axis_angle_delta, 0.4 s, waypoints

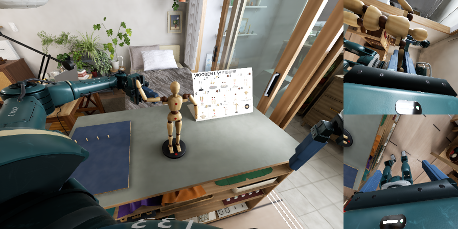R 326 -133 363, 0 0 -100, 0 -100 0, 110. L 434 320 311, -12 -99 -6, 5 -6 100, 15. Base. Head 31 38. Camera 103 45 571, 67 41 -62, 52 -86 0

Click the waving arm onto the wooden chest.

right position: 0.0 0.0 0.0
left position: 0.0 0.0 0.0; gripper: 2.6
base: 0.0 0.0 0.0
